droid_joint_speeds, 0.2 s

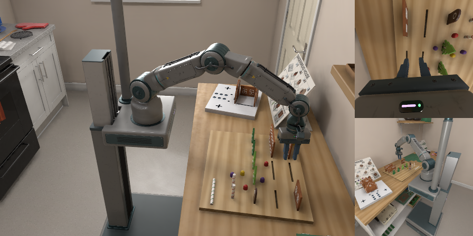R joints 21 53 3 65 -9 60 71, 680 -237 148, 1 -10 -99, -100 -7 0, 26. Torso joints 605. Base. Camera 359 -1272 984, -10 83 -55, 99 11 -1

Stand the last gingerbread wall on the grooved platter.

[0.23, 0.48, 0.04, -0.85, -0.05, 0.38, -0.04, 0.76, -0.001, 0.000, 0.000, 0.00]
